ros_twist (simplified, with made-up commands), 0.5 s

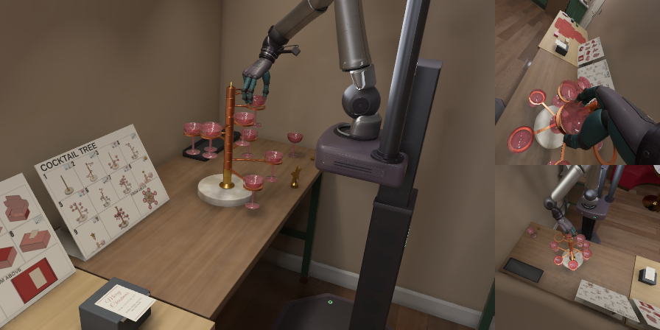R 425 -38 376, 0 1 -100, 30 95 1, 65, tips 16 7 124, 24 87 125, 6 87 126, -10 43 56, -22 42 51. Base. Camera -151 1326 775, 37 -84 -41, -90 -42 6

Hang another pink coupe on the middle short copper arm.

twist: {linear: {x: 0.001, y: 0.001, z: -0.011}, angular: {x: 0.00, y: 0.00, z: 0.00}}
gripper: {position: 0.065}
thumb: {thumb_x: 0.000, thumb_y: -0.026, thumb_z: 0.001}
index: {index_x: 0.000, index_y: 0.014, index_z: 0.000}
middle: {middle_x: 0.000, middle_y: 0.014, middle_z: 0.001}
ring: {ring_x: 0.000, ring_y: 0.000, ring_z: 0.000}
little: {little_x: 0.000, little_y: 0.000, little_z: 0.000}
cmd_vel: {linear: {x: 0.000, y: 0.000}, angular: {z: 0.000}}
